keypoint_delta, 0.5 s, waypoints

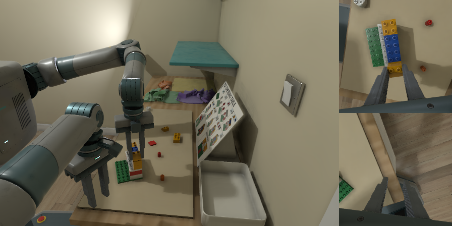R -197 487 440, 0 100 0, -55 0 -83, 36. L -117 486 638, 0 100 0, 95 0 31, 31. Base. Camera 1384, 1 44 90, 100 -2 0

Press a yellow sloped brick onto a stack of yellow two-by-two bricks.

R500500500500500499500500499 L498504505489500497509499503 B500500500
